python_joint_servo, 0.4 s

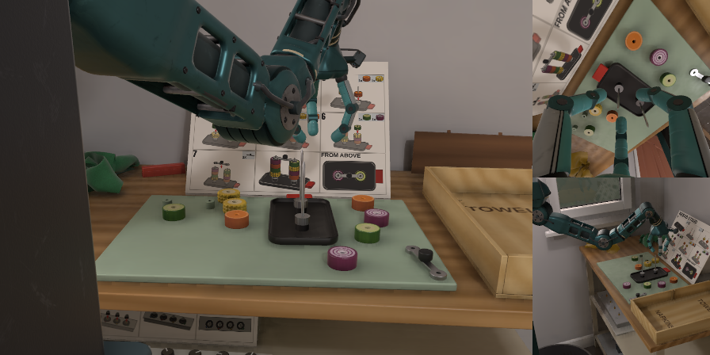R joints 27 58 74 21 -96 155, 620 -230 162, 0 0 -100, -99 -12 0, 51, tips 0 -34 152, 30 17 152, -30 17 152. Torso joints 604. Camera -232 -166 331, 96 3 -28, 3 -100 0
arm.servo_j([0.470, 1.007, 1.286, 0.366, -1.676, 2.709])
arm.gripper.move(0.051)
arm.move_thumb(0.000, -0.034, 0.152)
arm.move_index(0.030, 0.017, 0.152)
arm.move_middle(-0.030, 0.017, 0.152)
torso.move(0.604)

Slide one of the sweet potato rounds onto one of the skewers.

arm.servo_j([0.518, 1.092, 1.026, 0.291, -1.477, 2.746])
arm.gripper.move(0.052)
arm.move_middle(-0.030, 0.018, 0.152)
